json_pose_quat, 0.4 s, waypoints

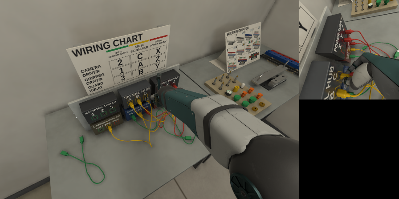R 270 612 159, -29 80 -53, 72 -19 -67, 3, tips 14 33 123, 16 56 125, 7 45 63. Base. Head 53 49. Camera -13 234 698, 40 53 -75, 79 -61 0
{"arm": {"position": [0.270, 0.612, 0.159], "rotation": [0.477, -0.769, -0.419, -0.074], "gripper": 0.003, "thumb": [0.014, 0.033, 0.123], "index": [0.016, 0.056, 0.125], "middle": [0.007, 0.045, 0.063]}, "base": [0.000, 0.000, 0.000], "head": [0.918, 0.849]}

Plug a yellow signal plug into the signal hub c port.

{"arm": {"position": [0.272, 0.619, 0.159], "rotation": [0.480, -0.772, -0.410, -0.072], "gripper": 0.000, "thumb": [0.022, 0.069, 0.105], "index": [0.023, 0.022, 0.105], "middle": [0.007, 0.045, 0.062]}}
